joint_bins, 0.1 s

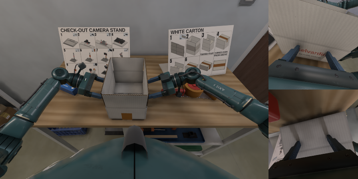R joints 48 42 -59 87 -59 56 -74, 485 -69 942, 0 91 -42, -100 0 1, 90. L joints 30 36 -25 85 105 -79 -74, 482 138 941, 0 -91 -42, -100 0 0, 90. Torso joints 432. Base. Head 0 48. Camera 108 0 1358, 67 0 -74, 0 -100 0

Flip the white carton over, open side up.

128 127 128 127 128 129 126 208 128 128 128 128 128 128 128 209 128 128 128 128 128 128
